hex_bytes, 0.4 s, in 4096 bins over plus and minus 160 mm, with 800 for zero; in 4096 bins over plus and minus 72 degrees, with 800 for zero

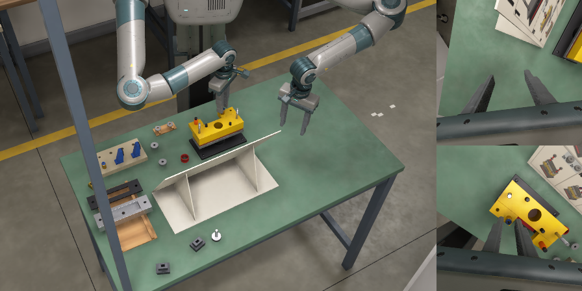R 42 1375 1342, 1 100 -1, -51 0 -86, 26. L 289 1319 1195, 0 100 0, -85 0 53, 68. Base. Camera 1506, 1 77 64, 100 -2 0

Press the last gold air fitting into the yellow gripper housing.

595BAD73E8057FC768CD67FE7FC802800800800781800800800
